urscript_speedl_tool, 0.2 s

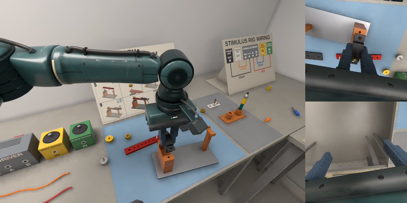R 380 219 102, 0 100 0, -51 0 86, 110. L 41 320 245, 0 100 -1, -97 0 -26, 19. Base. Head -6 37. Camera 1302, 0 60 80, 100 0 0

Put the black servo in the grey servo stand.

speedl(in_tool([0.000, 0.000, 0.000, 0.00, 0.00, 0.00]), a=5) # right
rq_move(0) # right
speedl(in_tool([-0.005, 0.007, 0.042, 0.00, 0.00, 0.05]), a=5) # left
rq_move(255) # left
set_base([0.000, 0.000, 0.00])
set_head([0.00, 0.00])
